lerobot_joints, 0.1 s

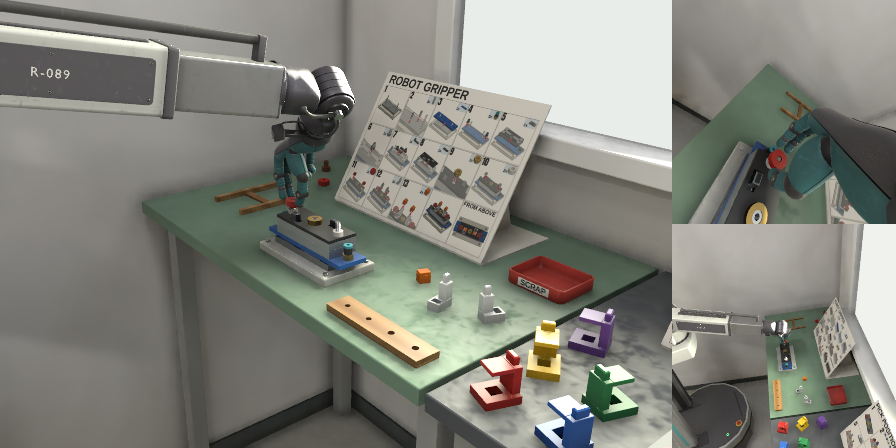R joints 24 79 143 37 -81 -97, 640 -146 103, 1 -1 -100, 40 92 -1, 32, tips 15 24 122, 23 71 123, 7 71 123, -9 31 78, -18 32 70. Torso joints 708. Base. Camera -277 -894 529, 75 54 -38, 58 -81 0
{"j1.pos": 24.3, "j2.pos": 79.4, "j3.pos": 142.9, "j4.pos": 37.1, "j5.pos": -81.4, "j6.pos": -97.3, "grip.pos": 34, "thumb_x.pos": 14.9, "thumb_y.pos": 24.1, "thumb_z.pos": 121.9, "index_x.pos": 23.4, "index_y.pos": 71.0, "index_z.pos": 122.9, "middle_x.pos": 6.6, "middle_y.pos": 71.0, "middle_z.pos": 123.0, "ring_x.pos": -8.6, "ring_y.pos": 31.3, "ring_z.pos": 78.1, "little_x.pos": -18.3, "little_y.pos": 32.4, "little_z.pos": 70.0, "t1.pos": 708.0, "forward.pos": 0.0, "left.pos": 0.0, "turn_left.pos": 0.0}

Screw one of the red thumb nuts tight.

{"j1.pos": 22.4, "j2.pos": 80.1, "j3.pos": 197.1, "j4.pos": 32.0, "j5.pos": -98.1, "j6.pos": -118.9, "grip.pos": 34, "thumb_x.pos": 15.1, "thumb_y.pos": 24.1, "thumb_z.pos": 121.9, "index_x.pos": 23.4, "index_y.pos": 71.0, "index_z.pos": 122.9, "middle_x.pos": 6.6, "middle_y.pos": 71.2, "middle_z.pos": 123.1, "ring_x.pos": -8.6, "ring_y.pos": 31.2, "ring_z.pos": 77.8, "little_x.pos": -18.0, "little_y.pos": 32.3, "little_z.pos": 69.7, "t1.pos": 708.0, "forward.pos": 0.0, "left.pos": 0.0, "turn_left.pos": 0.0}
